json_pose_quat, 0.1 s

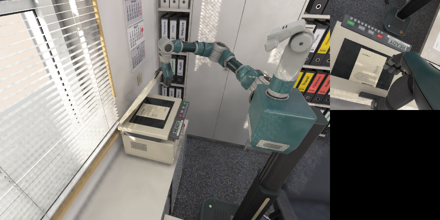R 604 -266 566, 62 -16 -77, -74 19 -64, 74, tips 15 2 125, 21 91 126, 4 91 126, -12 91 121, -28 93 108. Camera 308 664 1076, 22 -76 -61, -96 -28 0
{"arm": {"position": [0.604, -0.266, 0.566], "rotation": [0.211, -0.577, 0.742, -0.270], "gripper": 0.074, "thumb": [0.015, 0.002, 0.125], "index": [0.021, 0.091, 0.126], "middle": [0.004, 0.091, 0.126], "ring": [-0.012, 0.091, 0.121], "little": [-0.028, 0.093, 0.108]}}

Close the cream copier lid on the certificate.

{"arm": {"position": [0.555, -0.263, 0.528], "rotation": [0.181, -0.587, 0.755, -0.231], "gripper": 0.070, "thumb": [0.015, 0.006, 0.125], "index": [0.021, 0.090, 0.125], "middle": [0.004, 0.090, 0.126]}}
